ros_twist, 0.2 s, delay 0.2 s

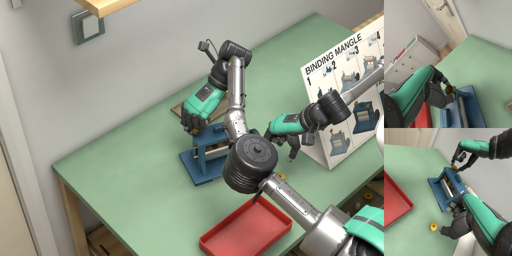R 454 23 923, 0 0 -100, 96 29 0, 26, tips 15 18 125, 16 75 126, 6 44 74, -10 40 66, -21 39 59. L 641 138 956, 0 0 -100, -11 -99 0, 11, tips 15 -29 124, 15 -65 125, 7 -45 63, -10 -43 56, -22 -42 50. Base. Camera -108 850 1967, 52 -49 -70, -68 -74 1

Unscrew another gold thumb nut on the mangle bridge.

right_twist: {linear: {x: 0.000, y: 0.000, z: 0.000}, angular: {x: 0.00, y: 0.00, z: 0.00}}
right_gripper: {position: 0.026}
right_thumb: {thumb_x: 0.000, thumb_y: 0.000, thumb_z: 0.000}
right_index: {index_x: 0.000, index_y: 0.000, index_z: 0.000}
right_middle: {middle_x: 0.000, middle_y: 0.000, middle_z: 0.000}
right_ring: {ring_x: 0.000, ring_y: 0.000, ring_z: 0.000}
right_little: {little_x: 0.000, little_y: 0.000, little_z: 0.000}
left_twist: {linear: {x: 0.000, y: 0.000, z: 0.000}, angular: {x: 0.00, y: 0.00, z: 0.00}}
left_gripper: {position: 0.016}
left_thumb: {thumb_x: -0.008, thumb_y: 0.071, thumb_z: 0.015}
left_index: {index_x: -0.011, index_y: -0.069, index_z: 0.014}
left_middle: {middle_x: 0.000, middle_y: 0.000, middle_z: 0.000}
left_ring: {ring_x: 0.000, ring_y: 0.000, ring_z: 0.000}
left_little: {little_x: 0.000, little_y: 0.000, little_z: 0.000}
cmd_vel: {linear: {x: 0.000, y: 0.000}, angular: {z: 0.00}}
